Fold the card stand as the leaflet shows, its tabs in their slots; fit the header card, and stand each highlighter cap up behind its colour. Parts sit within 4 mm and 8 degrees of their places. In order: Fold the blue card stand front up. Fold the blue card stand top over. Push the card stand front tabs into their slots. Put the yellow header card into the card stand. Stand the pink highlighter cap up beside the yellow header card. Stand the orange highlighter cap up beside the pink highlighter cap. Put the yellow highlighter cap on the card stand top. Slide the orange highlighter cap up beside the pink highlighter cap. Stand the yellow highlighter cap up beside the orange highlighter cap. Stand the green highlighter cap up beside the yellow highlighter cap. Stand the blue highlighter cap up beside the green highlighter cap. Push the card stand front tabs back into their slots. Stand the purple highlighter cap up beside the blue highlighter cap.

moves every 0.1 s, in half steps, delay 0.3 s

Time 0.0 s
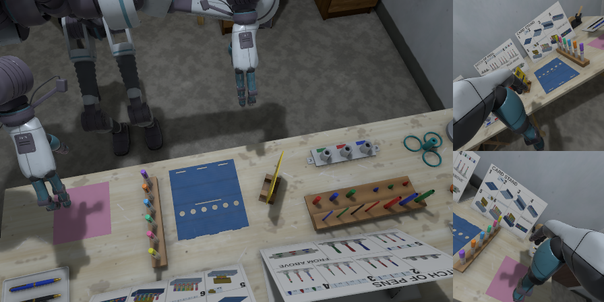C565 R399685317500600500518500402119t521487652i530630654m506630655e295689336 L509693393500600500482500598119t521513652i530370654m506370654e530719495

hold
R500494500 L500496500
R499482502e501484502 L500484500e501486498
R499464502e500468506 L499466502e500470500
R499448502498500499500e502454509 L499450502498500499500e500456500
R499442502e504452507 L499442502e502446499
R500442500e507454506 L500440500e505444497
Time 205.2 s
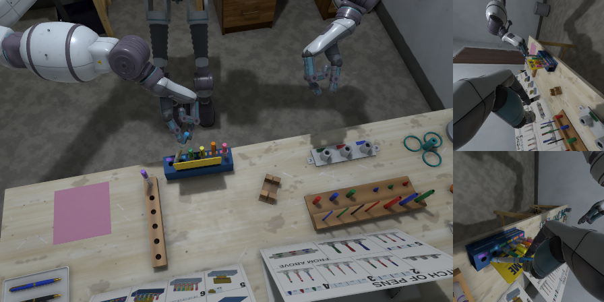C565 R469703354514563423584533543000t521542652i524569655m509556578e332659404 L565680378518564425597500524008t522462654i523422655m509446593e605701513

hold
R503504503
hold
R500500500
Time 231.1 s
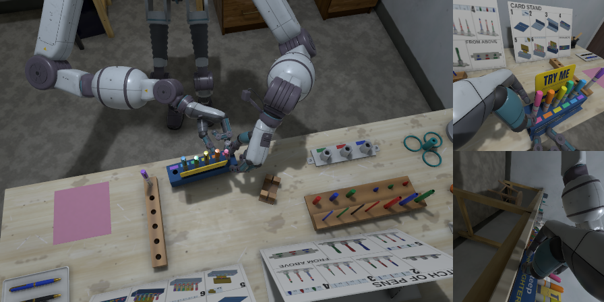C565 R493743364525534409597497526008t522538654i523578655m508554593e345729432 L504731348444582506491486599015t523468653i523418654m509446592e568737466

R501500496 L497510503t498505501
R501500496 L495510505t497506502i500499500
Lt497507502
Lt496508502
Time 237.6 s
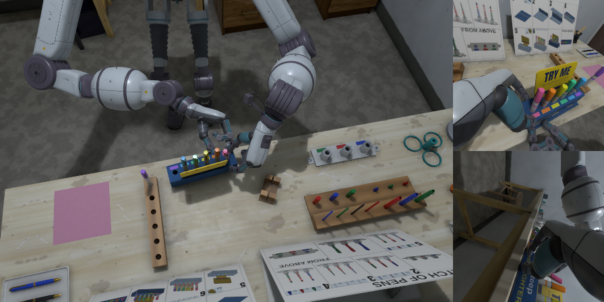C565 R494743363526534410596497527011t520537654i523581656m509555593e345727430 L503732350440579514490476596024t520472654i524409655m509444578e567736464

hold
Ri500497499
Ri500496499
Ri501496499
R501502498i501497499
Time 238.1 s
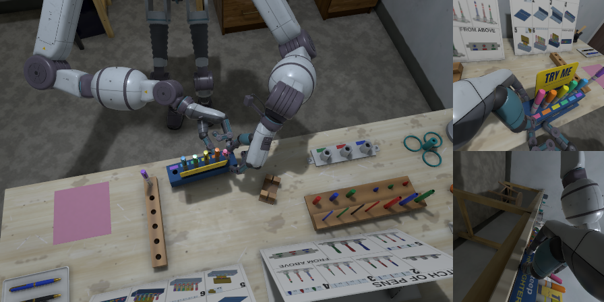C565 R494743363526534410596497527010t521539653i522584656m509555593e345728430 L503732349440579515491475596025t519474654i522412655m509444578e567736463

Ri500498499
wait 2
R499500502 L500504500t502484497i502514498
R496500505 L500502500t500501500i500501500
R485496508506500502500 Li500499500
R473490507513500504500 L500500500
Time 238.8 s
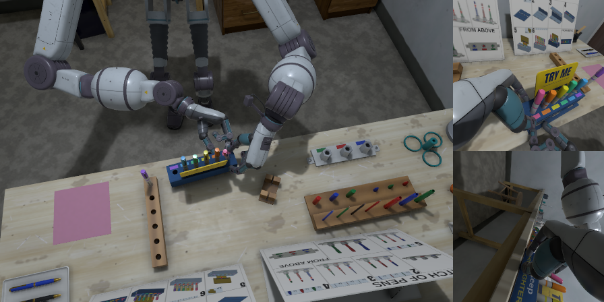C565 R494744363526534410596497527008t522539653i523578655m509555593e345728430 L503732349440579515491475596025t519474654i522412655m509444578e567736463

R460486495529500508500 L506490502t500501500i500499500
R452490484545500511500 L512482501i500499500
R453490476551500512500 L523476507497498503500t500504500i499496500
R460492478547500511500 L530478513493496509500t501503500i500497500m500501504
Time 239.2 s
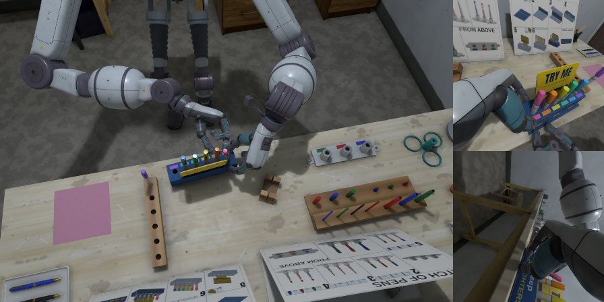C565 R491743364526538411596497527008t522539653i523578655m509555593e342725429 L503732349440579515491475596028t519476654i522411655m509444578e567736463

R475494487529500508500 L542486527487490517500t502501500i500499500m500502508
R491498495513500504500 L550492537483486524500t502498500i500501500m500501510
L552502544480484526500t501497499m500501509
L547500540481486524500m500500506
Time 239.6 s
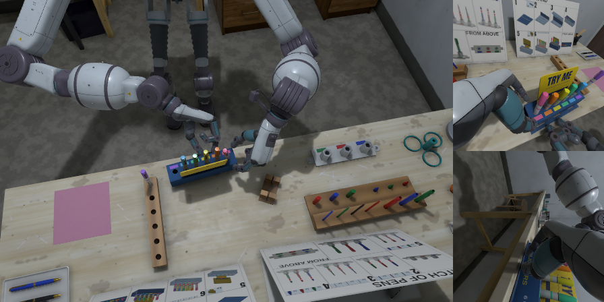C565 R482742361522563426597496526008t522539653i523578655m509555593e335704417 L507728350439578513490476597032t519478654i522408655m509444579e569735465

L530502525487490515500m500500504
hold
L500502500499500502500
L498502499
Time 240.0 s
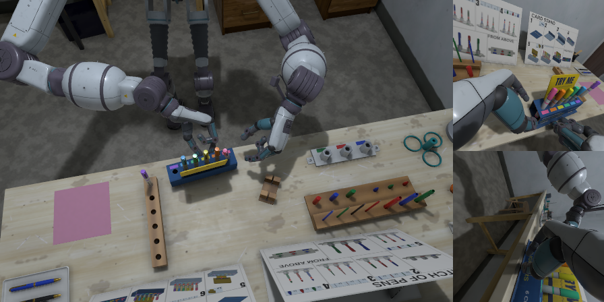C565 R481742361521568430597497525008t522539653i523578655m509555593e334700415 L516727357427568497484487598028t521476653i522408655m509446591e570742484

hold
hold
hold
R499500502
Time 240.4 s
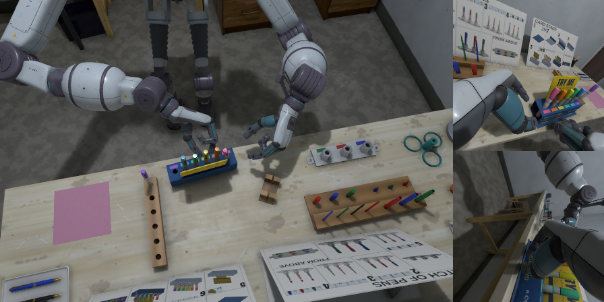C565 R481742361521568430597497525008t522539653i523578655m509555593e334700415 L518727358425565495483488598028t521475653i522408655m509446593e569743488

hold
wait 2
L495514511490494512500t500497500i500504500
L490530520481486524500t500494500i501507500e431558576
L483544530477482531500t500491500i501510500e403574599
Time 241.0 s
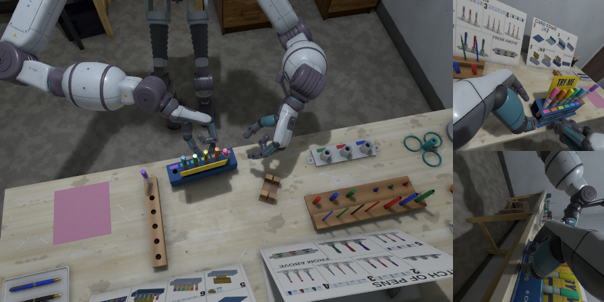C565 R481742361521568430597497525008t522539653i523578655m509555593e334700416 L518727358425565495483488598028t521476653i522408655m509446593e569743488

L480540527477482529500t500489500i501511500
L475534516484488520500t500490500i500505500
L475522501t500492500i501505500
L483510495t500497500i500504500
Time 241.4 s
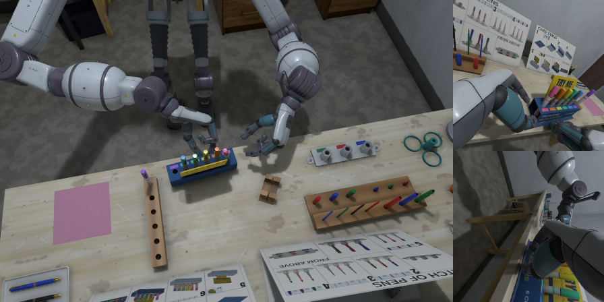C565 R481742361521568430597497525008t522539653i523578655m509555593e334700416 L516731361418554483477496597019t521470653i523415655m509446593e558752499

Lt500501500i500502500
L500502500t501496499i501506499m500500499
Lt500499500i500501500m500499500
Lt500499500i500502500
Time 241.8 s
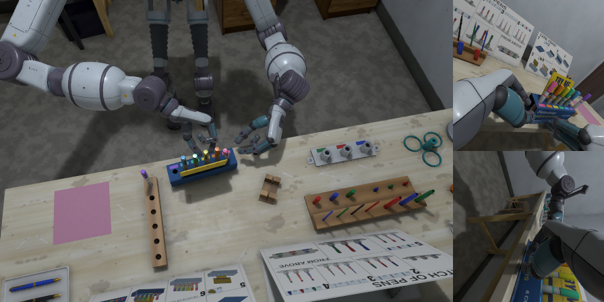C565 R481742361521568430597497525008t522539653i523578655m509555593e334700416 L511735362415545475472500596005t521460653i523423655m509446593e548758506

R500500500 Lt500496499i501505499m500500498
Lt500500501i500499500m500500501
L496504501
L488510499
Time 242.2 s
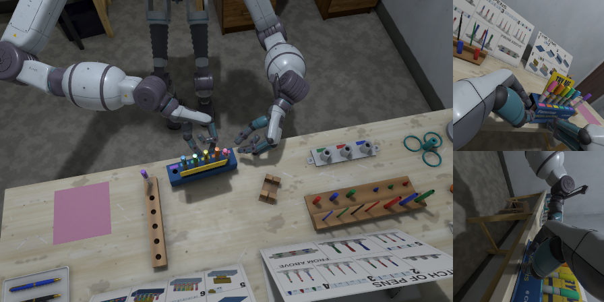C565 R481742361521568430597497525008t522539653i523578655m509555593e334700416 L511735362414545475472500596002t522459653i524426655m509445592e548758507

L480514498t500501500
L478514496500498500500
L480512496
L481510495
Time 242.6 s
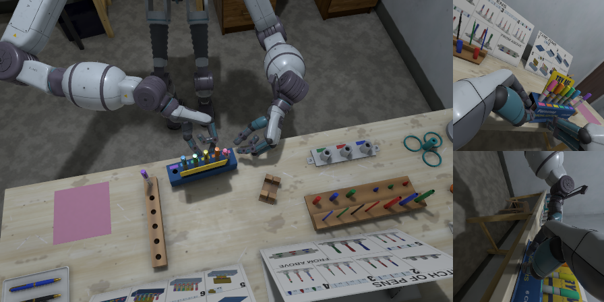C565 R481742361521568430597497525008t522539653i523578655m509555593e334700415 L510736362414545475472500596003t521459654i524425655m509446593e548758507

L483508495
L485506496
L488504497
hold
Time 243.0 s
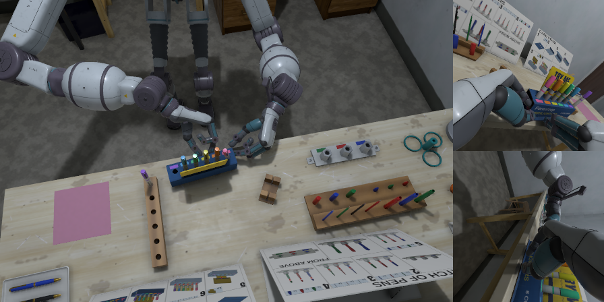C565 R481742361521568430597497525008t522539653i523578655m509555593e334700415 L506739361415545474471500596003t521459653i524425655m509445593e545759507

hold
hold
hold
hold
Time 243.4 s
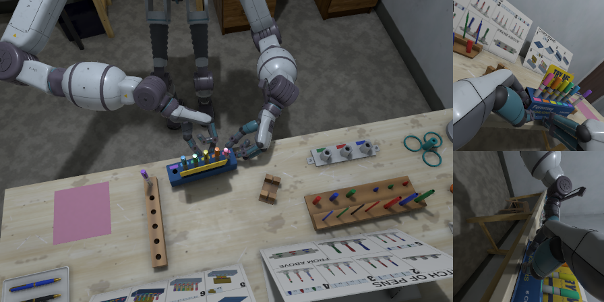C565 R481742361521568430597497525008t522539653i523578655m509555593e334700415 L504739361415545474471500596003t521459653i524425655m509445593e543760506

Lt500497500i500502500
Lt500494500i500504500
Lt500494500i500505500
Lt500494500i501505500
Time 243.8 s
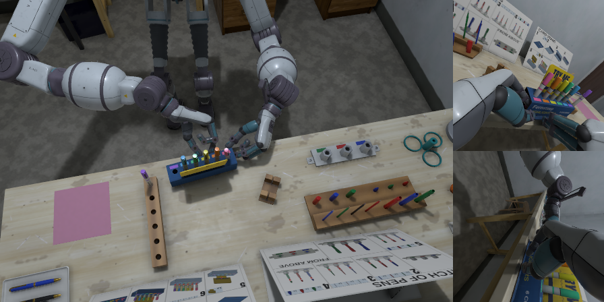C565 R481742361521568430597497525008t522539653i523578655m509555593e334700415 L504739361415545474471500596003t521459653i524425655m509445593e543760506

Lt500495500i501505500
Lt500496500i501505500
Lt501494498i501506498m500500499
Lt501484493i502515493m500500496
